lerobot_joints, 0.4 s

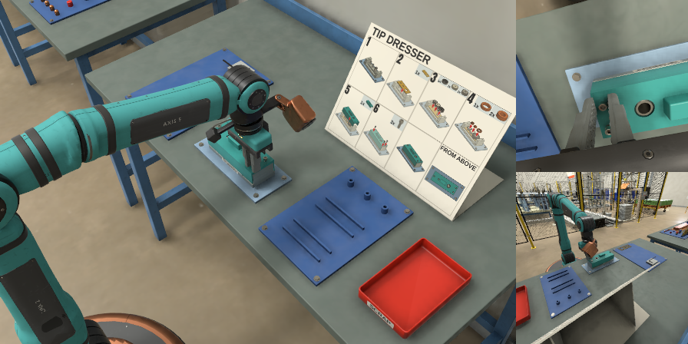R joints 20 -5 108 0 76 0, 571 -189 75, 0 0 -100, 35 94 0, 16. Camera -177 -740 1018, 56 40 -72, 52 -85 -7
{"j1.pos": 20.3, "j2.pos": -4.6, "j3.pos": 108.3, "j4.pos": -0.1, "j5.pos": 76.1, "j6.pos": 0.2, "grip.pos": 15}

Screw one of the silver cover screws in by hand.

{"j1.pos": 20.3, "j2.pos": -4.2, "j3.pos": 107.9, "j4.pos": -0.1, "j5.pos": 76.3, "j6.pos": 0.2, "grip.pos": 14}
